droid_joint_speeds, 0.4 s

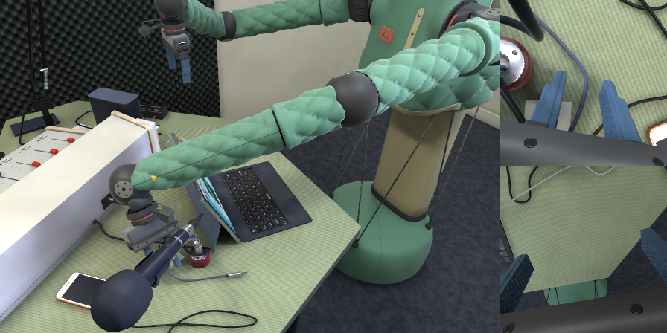R joints 70 42 -52 100 78 -115 50, 808 -258 261, 0 0 -100, 0 -100 0, 110. L joints 89 8 -124 34 93 -89 -51, 1058 245 34, -10 51 -86, 98 21 1, 35. Torso joints 580. Camera 1155 791 725, -39 -69 -61, -87 50 0

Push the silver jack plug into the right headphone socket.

[0.00, 0.00, 0.00, 0.00, 0.00, 0.00, 0.00, 0.00, -0.01, 0.01, 0.00, 0.00, -0.01, 0.01, 0.00, 1.00, 0.000]
